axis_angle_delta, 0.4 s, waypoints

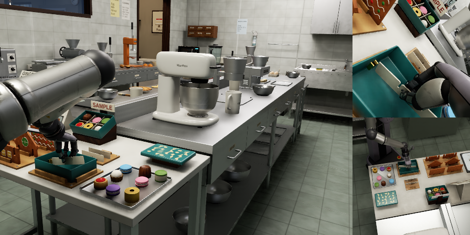R 552 -139 41, 3 1 -100, 92 -39 3, 0, tips 13 34 104, 18 44 106, 3 43 103, -11 41 102. Base. Camera -407 -485 441, 97 -2 -25, -1 -100 4

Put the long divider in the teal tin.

position: 0.1 0.0 -1.6; rotation: 0.69 -0.60 0.40 0.2; gripper: 0.0; thumb: -0.1 1.3 -0.5; index: -0.1 -1.0 -0.3; middle: 0.0 -0.1 -0.1; ring: 0.0 -0.1 0.0
base: 0.0 0.0 0.0
